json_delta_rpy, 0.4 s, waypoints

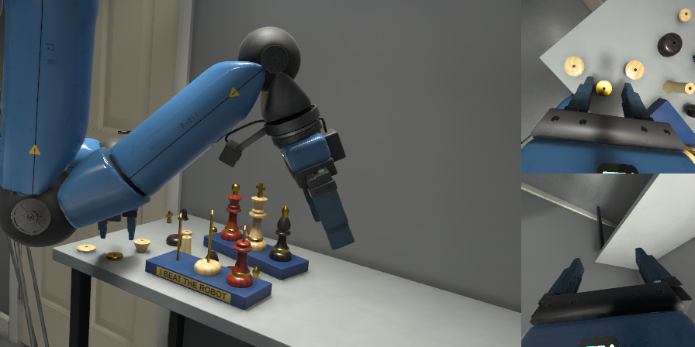R 375 -358 281, 41 -20 -89, 49 87 3, 94. L 343 297 64, 23 41 -88, 88 -48 0, 53. Base. Camera -95 -835 467, 58 79 -19, 81 -57 10

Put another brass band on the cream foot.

{"right": {"position": {"x": 0.3, "y": -0.2, "z": -0.2}}, "left": {"position": {"x": -1.9, "y": 3.1, "z": -43.6}, "rotation": {"roll": 0.1, "pitch": 0.0, "yaw": 1.0}}, "base": {"forward": 0.1, "left": -0.1, "turn_left": 0.0}}
